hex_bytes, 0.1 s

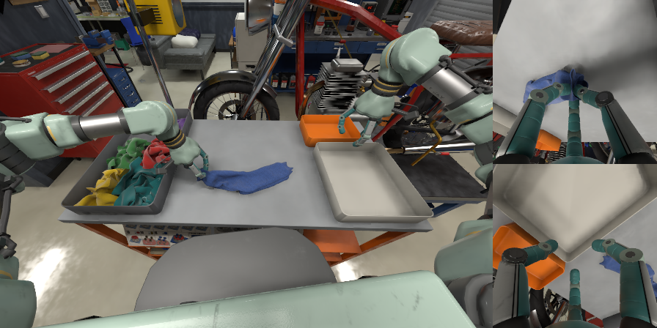R 364 361 430, 0 100 0, -96 0 -29, 60, tips 0 -38 146, 33 19 147, -33 19 146. L -160 467 358, 27 96 2, -95 27 15, 3, tips 0 5 148, 10 -7 146, -9 -7 147. Base. Head -7 50. Camera 1420, 0 77 64, 100 0 0

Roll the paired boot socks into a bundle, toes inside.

80080080080080080094080080080080080080080080080082689886E752826830D5C800800800800800800800800800800800800800800
